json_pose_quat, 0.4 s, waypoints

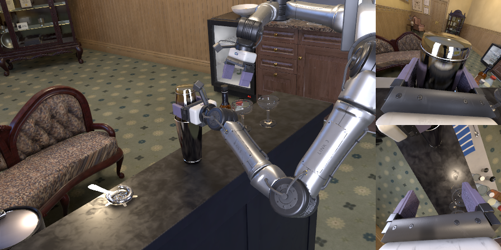R 461 -48 263, 24 28 -93, 75 -66 0, 94. L 597 102 219, 87 -50 1, -50 -87 0, 80. Base. Camera 136 1213 734, 35 -83 -44, -94 -34 -9
{"right": {"position": [0.461, -0.048, 0.263], "rotation": [0.077, -0.894, -0.408, -0.171], "gripper": 0.094}, "left": {"position": [0.597, 0.102, 0.219], "rotation": [0.184, 0.681, -0.182, 0.685], "gripper": 0.080}, "base": [0.000, 0.000, 0.000]}

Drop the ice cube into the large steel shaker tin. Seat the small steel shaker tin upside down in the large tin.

{"left": {"position": [0.597, 0.103, 0.219], "gripper": 0.094}}
